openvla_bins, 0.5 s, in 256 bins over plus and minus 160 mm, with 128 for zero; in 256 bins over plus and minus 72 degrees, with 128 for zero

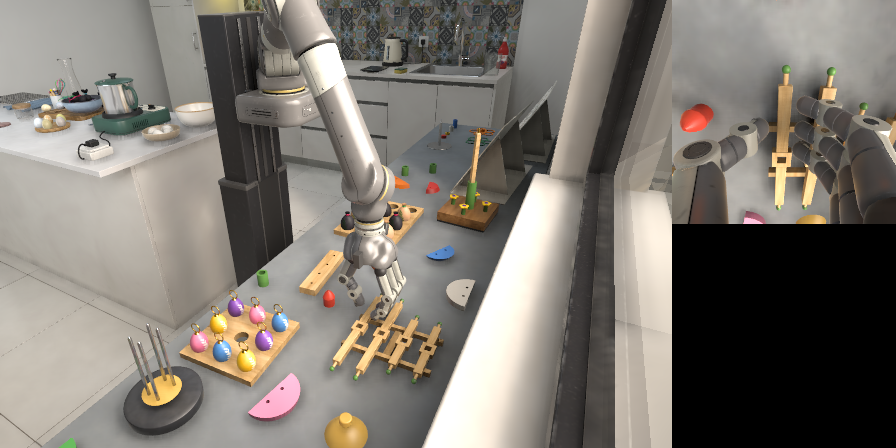R 78 171 945, 6 90 43, 88 16 -45, 28, tips 0 -30 176, 30 22 178, 0 22 178, -30 22 178. Base. Camera 1451, -3 -88 -48

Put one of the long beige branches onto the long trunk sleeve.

128 135 133 128 128 128 40 128 130 128 128 129 127 128 129 127 128 128 127 128 128 128
